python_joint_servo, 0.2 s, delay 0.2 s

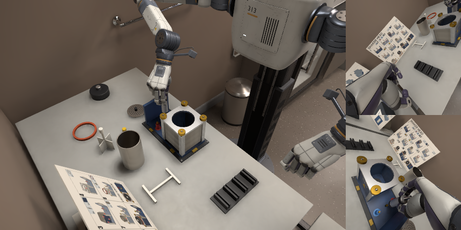R joints 93 60 -110 130 48 -53 58, 463 -162 1037, 0 -1 -100, 89 46 0, 17, tips 14 30 124, 24 62 125, 6 62 125, -10 43 56, -22 42 50. L joints 80 94 -83 125 87 -50 4, 433 354 1098, 0 0 -100, -88 48 0, 20, tips 17 -23 106, 17 -72 108, 6 -44 74, -10 -40 66, -22 -39 59. Torso joints 807. Base. Camera 907 404 1678, -46 -53 -71, -73 68 -3
right.servo_j([1.630, 1.040, -1.914, 2.271, 0.844, -0.922, 1.017])
right.gripper.move(0.017)
right.move_thumb(0.014, 0.030, 0.124)
right.move_index(0.024, 0.062, 0.125)
right.move_middle(0.006, 0.062, 0.125)
right.move_ring(-0.010, 0.043, 0.056)
right.move_little(-0.022, 0.042, 0.050)
left.servo_j([1.396, 1.645, -1.453, 2.189, 1.513, -0.876, 0.063])
left.gripper.move(0.020)
left.move_thumb(0.017, -0.023, 0.106)
left.move_index(0.017, -0.072, 0.108)
left.move_middle(0.006, -0.044, 0.074)
left.move_ring(-0.010, -0.040, 0.066)
left.move_little(-0.022, -0.039, 0.059)
torso.move(0.807)
base.move(0.000, 0.000, 0.000)

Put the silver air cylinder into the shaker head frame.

right.servo_j([1.537, 1.020, -1.938, 2.235, 0.713, -0.879, 1.070])
right.gripper.move(0.002)
right.move_thumb(0.015, 0.046, 0.119)
right.move_index(0.022, 0.053, 0.122)
right.move_middle(0.005, 0.053, 0.121)
right.move_ring(-0.010, 0.042, 0.057)
left.servo_j([1.393, 1.645, -1.457, 2.188, 1.510, -0.869, 0.062])
left.move_middle(0.006, -0.043, 0.073)
left.move_little(-0.021, -0.039, 0.059)
torso.move(0.809)
